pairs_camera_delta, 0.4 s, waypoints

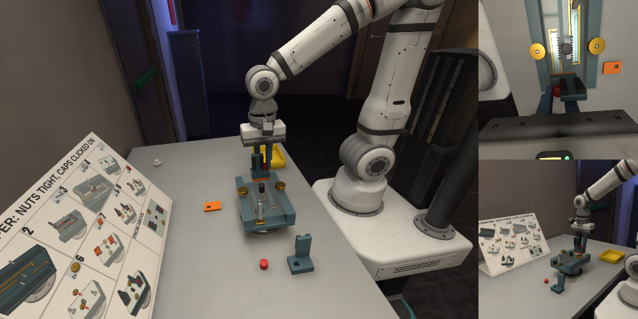R 68 13 634, 7 86 51, -99 13 -8, 18. Base. Camera 474, -6 -86 -51

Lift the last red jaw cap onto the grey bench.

position x=-17 y=-31 z=+8 rotation rx=-0.1 ry=+0.0 rz=+0.1 grip=-18
